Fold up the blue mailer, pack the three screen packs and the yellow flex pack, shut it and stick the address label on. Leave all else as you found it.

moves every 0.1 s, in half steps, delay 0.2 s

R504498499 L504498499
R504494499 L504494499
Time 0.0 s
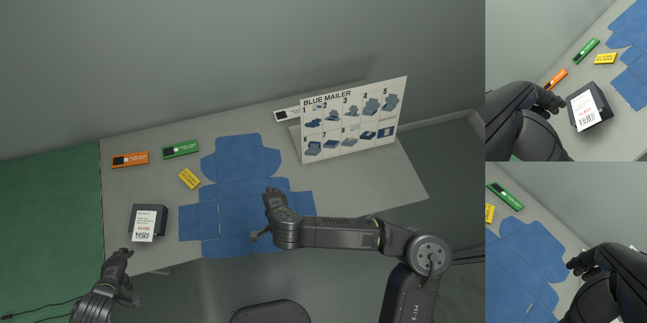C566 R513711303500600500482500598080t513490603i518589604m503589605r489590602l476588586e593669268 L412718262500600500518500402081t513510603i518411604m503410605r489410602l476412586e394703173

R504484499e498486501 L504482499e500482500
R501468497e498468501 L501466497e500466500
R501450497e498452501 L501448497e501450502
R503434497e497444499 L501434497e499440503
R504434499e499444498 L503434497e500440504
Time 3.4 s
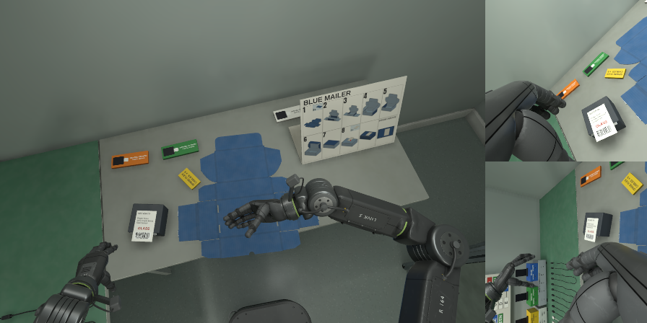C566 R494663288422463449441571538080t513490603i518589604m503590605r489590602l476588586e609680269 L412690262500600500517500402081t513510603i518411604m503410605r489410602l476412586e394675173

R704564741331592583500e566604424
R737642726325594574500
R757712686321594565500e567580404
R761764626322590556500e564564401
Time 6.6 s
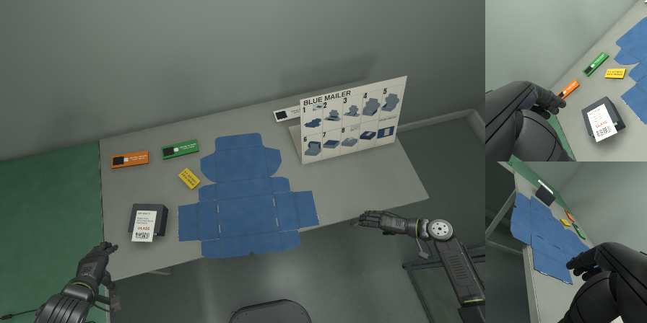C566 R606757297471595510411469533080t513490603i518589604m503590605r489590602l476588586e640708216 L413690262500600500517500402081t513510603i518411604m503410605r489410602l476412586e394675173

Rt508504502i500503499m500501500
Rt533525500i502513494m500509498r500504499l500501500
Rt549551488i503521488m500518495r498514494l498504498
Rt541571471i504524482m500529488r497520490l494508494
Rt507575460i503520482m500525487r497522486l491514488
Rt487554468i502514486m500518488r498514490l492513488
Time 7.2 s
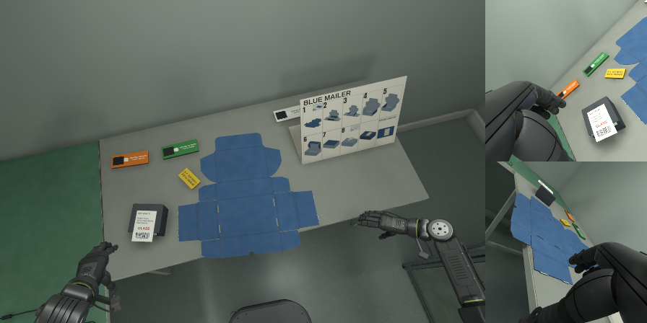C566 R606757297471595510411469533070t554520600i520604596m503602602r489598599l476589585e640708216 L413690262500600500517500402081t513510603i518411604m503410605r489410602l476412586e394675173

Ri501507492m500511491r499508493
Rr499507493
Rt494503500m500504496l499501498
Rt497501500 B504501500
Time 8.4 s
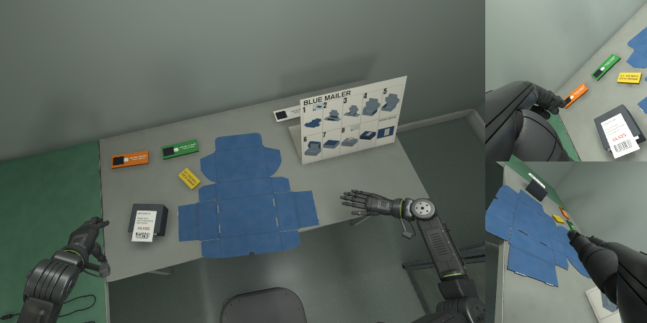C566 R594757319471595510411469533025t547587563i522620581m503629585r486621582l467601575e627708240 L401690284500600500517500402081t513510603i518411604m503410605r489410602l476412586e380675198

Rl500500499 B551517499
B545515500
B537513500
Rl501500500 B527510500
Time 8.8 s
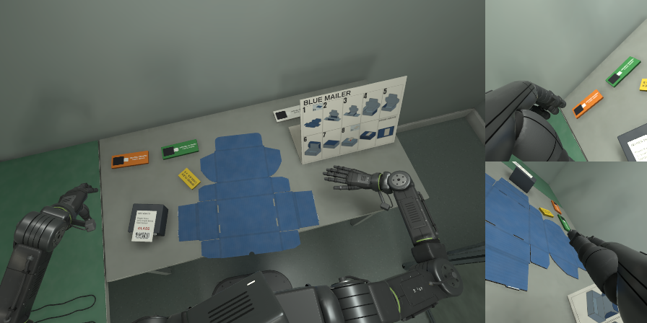C566 R582757340471595510411469533025t547587563i522620581m503629585r485621582l466602573e616708260 L389690306500600499517499401081t513510603i518411604m503410605r489410602l476412586e369675218

Rl500502497 B515505500
hold
R504498494
hold
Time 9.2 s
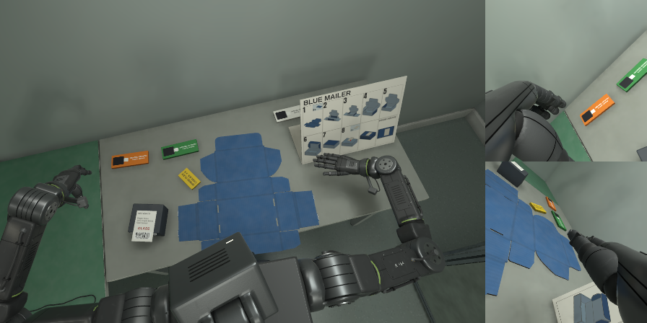C566 R577757350471595510411470533025t547587563i522620581m503629585r485621582l467601575e612708267 L384690315500600500517500401081t513510603i518411604m503410605r489410602l476412586e365676225

hold
hold
hold
hold
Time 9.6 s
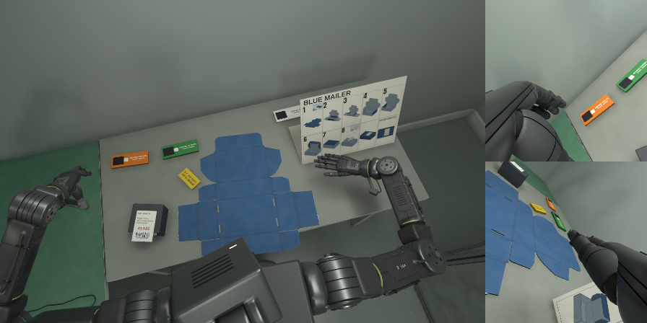C566 R578757349471595510411469533025t547587563i522620581m503629585r485621582l467601574e612708267 L385690314500600500517500401081t513510603i518411604m503410605r489410602l476412586e365675225

hold
hold
hold
hold
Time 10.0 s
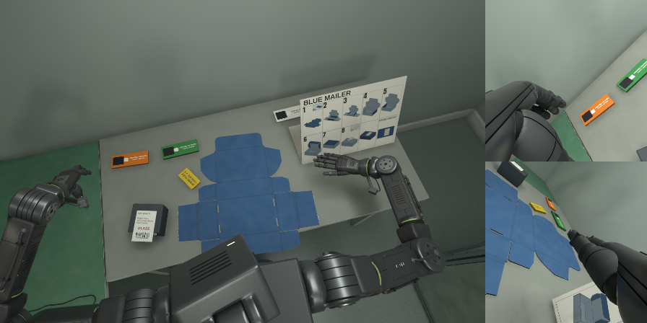C566 R577757349471595510411469533025t547587563i522620581m503629585r485621582l467602574e612708267 L384690314500600500517500401081t513510603i518411604m503410605r489410602l476412586e365675225

L498538494512520502500t500498501i500502501m500502500r500502500l500501501
L500576489523540504500t500496501i500505501m500505500r500505500l500503502
L512610482534556504500t500496501r500505500
L529624475536560505500t500495500i500505500m500505500r500505500l500503502e555644422
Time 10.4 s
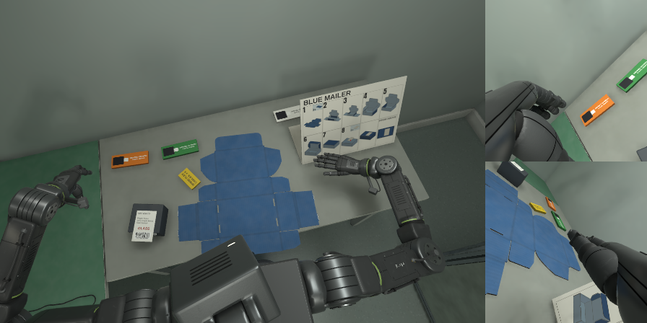C566 R578757349471595510411469533025t547587563i522620581m503629585r485621582l467602574e612708267 L384693314500600502512502401081t513509604i518412605m503411605r489411602l476413586e366682222

L554632474537560507500t500496500i500503500m500501500r500505500l500504502e568630421
L578632473536558505500t500490502i500504501m500502500e575610423
Rl500500499 L600628475532554504500t500498500i500501500m500502500r500502500l500501500
L615622476529548503500t500493501i500503500l500501500
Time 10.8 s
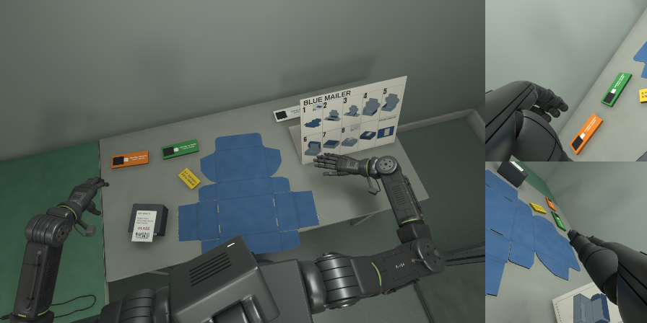C566 R577757349471595510411469533025t547587563i522620581m503629585r485621582l467602573e612708267 L390713311501598522478522405074t513503604i518418605m503416605r490418602l476417589e376704210

L624614476527542504500t500487500i500507500m500504500
Rl499500500 L630608476525540503500t500503499i500499500m500502500
Rl499503497 L637594471520536503500t500506499m500501500l501502501
L646582467518532501500
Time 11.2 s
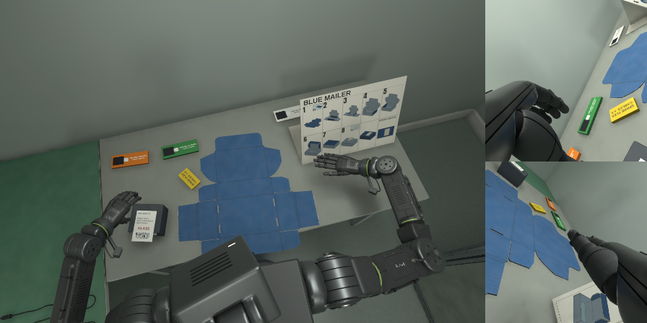C566 R578757349471595510411469533025t547587563i522620581m503629585r485621582l467601575e612708267 L408733308506593537453536419059t513493606i518423606m503419605r490419602l476419589e386715201

L651572463516530502500
Rl500500499 L653566463516528502500
L653556458515530500500e562544484
L656544453515530500500l500499500e566542482
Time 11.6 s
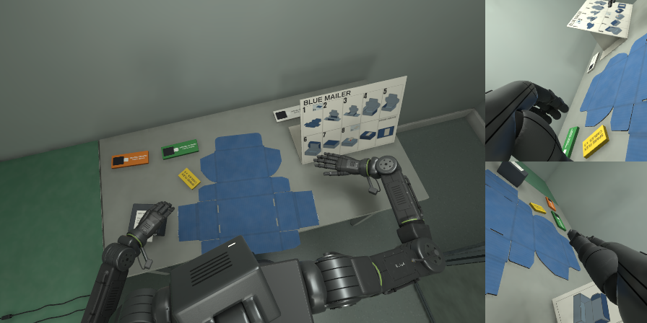C566 R578757349471595510411469533025t547587563i522620581m503629585r485621582l466603573e612708267 L432747304512588546439543433070t513501604i518419606m503420605r490419602l477420590e395722197

Rl501500500 L657528446515530500500
Rl500502497 L659516441515528500500l500499500
L659510439514528503500l500499500
L652510439516528509500
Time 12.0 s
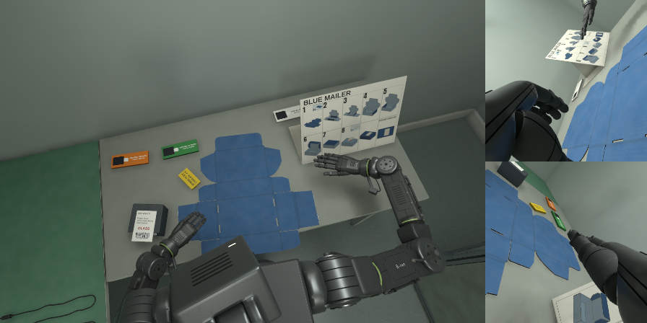C566 R578757349471595510411469533025t547587563i522620581m503629585r485621582l467600575e612708267 L458754297518584551429547448070t513502604i518419606m503420605r490419602l477419590e407728194

L630522448520526524500e585520477
L605536456525524542500
L587548463529522555500
Rl499502497 L578550464531520561500
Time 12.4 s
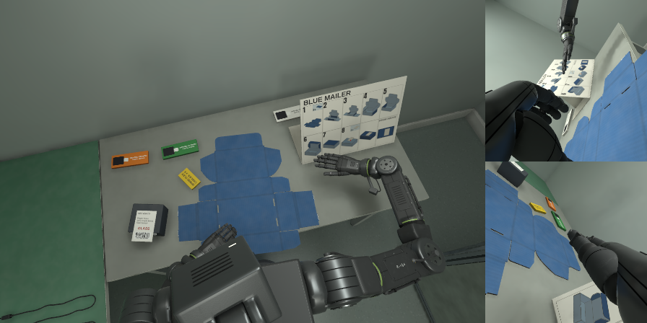C566 R578757349471595510411469533025t547587563i522620581m503629585r485621582l467601575e612708267 L483757287517579559417544466070t513502604i518419606m503420605r490419602l477420590e422732189

L575552468532520563500
R496506500 L570556470531518561500
R480548510499494498500 L553584477523514547500
R461594522499486496500 L533608485516510528500
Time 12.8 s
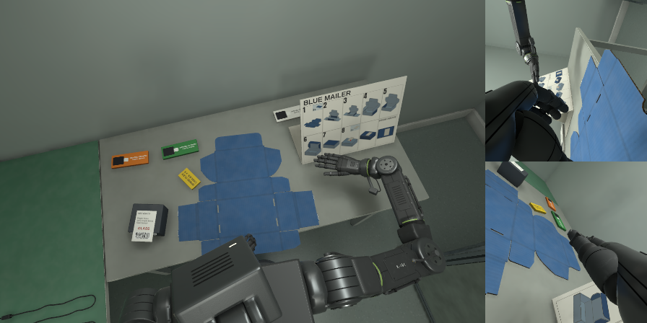C566 R578757349471595510411469533025t547587563i522620581m503629585r485621582l467601574e612708267 L494764283500571570404520479070t513502604i518419606m503420605r490419602l477420590e436731185

R444630531500480494500 L513602490
R434644533500478494500 L500576496501502504500
R423646529500478494500 L497554497
R422638520500480496500 L497540497
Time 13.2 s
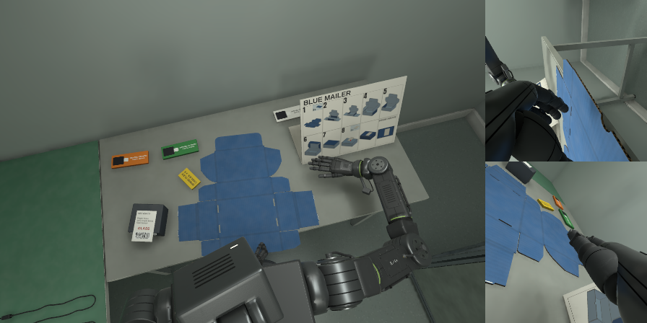C566 R571776353472596507408471525025t547587563i522620581m503629585r485621582l467601574e601719277 L500781281492564577401505486070t513502604i518419606m503420605r490419602l477420590e439733186

R442598512501486497500 L497526499
R465552505 L497516499i501500500
Lt505500501
Lt507500501
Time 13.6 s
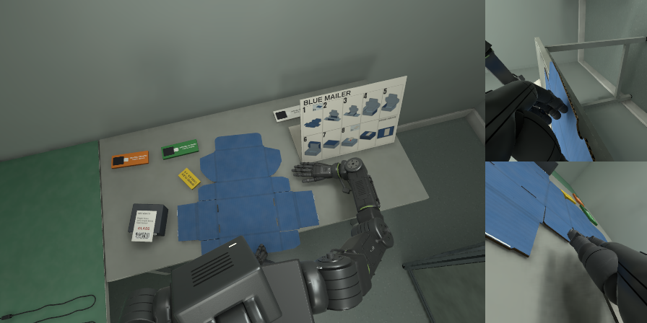C566 R562793356472596504406472517025t547587563i522620581m503629585r485621582l467601574e587727287 L499785281492564576401505485070t508502604i516419605m503420605r490419602l477420590e440733187

Lt508500501i501501500
Lt509500500
Lt510500500
Lt511500500
